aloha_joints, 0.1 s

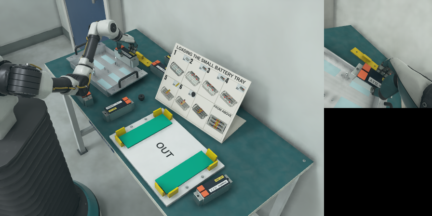R joints 47 6 76 -13 -87 27, 641 -327 135, 1 1 -100, 84 -54 0, 42, tips 15 17 125, 21 74 125, 4 74 126, -12 74 122, -28 70 109. Torso joints 335. Base. Camera -700 -850 1104, 70 17 -70, 23 -97 -1
[0.816, 0.100, 1.326, -0.223, -1.514, 0.468, 0.44, 0.015, 0.017, 0.125, 0.021, 0.074, 0.125, 0.004, 0.074, 0.126, -0.012, 0.074, 0.122, -0.028, 0.070, 0.109, 0.335, 0.000, 0.000, 0.000]

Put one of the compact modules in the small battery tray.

[0.809, 0.100, 1.317, -0.225, -1.495, 0.479, 0.28, 0.015, 0.049, 0.116, 0.020, 0.056, 0.121, 0.004, 0.064, 0.123, -0.012, 0.069, 0.121, -0.028, 0.070, 0.109, 0.335, 0.000, 0.000, 0.000]
